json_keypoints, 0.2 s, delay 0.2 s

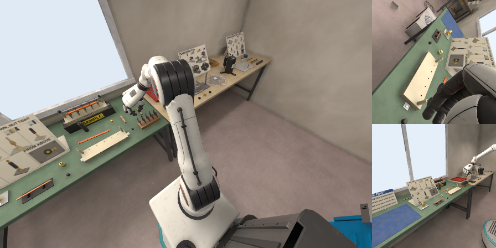R 685 -10 207, 32 -1 -95, 1 100 -1, 13, tips 21 49 176, 34 84 178, 9 84 178, -14 57 94, -30 56 84. Base. Head -39 50. Camera 3 108 794, 50 -40 -76, -62 -78 0
{"arm": {"points": [646.5, -8.5, 320.4, 684.8, -26.3, 206.9, 685.3, 6.8, 206.7], "thumb": [21.4, 49.3, 176.4], "index": [33.8, 83.7, 177.9], "middle": [8.7, 83.8, 178.1], "ring": [-14.2, 57.3, 93.8], "little": [-30.4, 55.7, 84.3]}, "base": [0.0, 0.0, 0.000], "head": [-0.672, 0.869]}

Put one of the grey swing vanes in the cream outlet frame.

{"arm": {"points": [649.0, -13.8, 317.6, 691.1, -29.0, 205.0, 690.4, 4.0, 205.2], "thumb": [21.4, 49.1, 176.4], "index": [33.8, 83.8, 177.9], "middle": [8.7, 83.9, 178.2], "ring": [-13.9, 57.1, 93.4], "little": [-29.4, 55.4, 84.3]}, "base": [-0.1, 0.0, 0.000]}
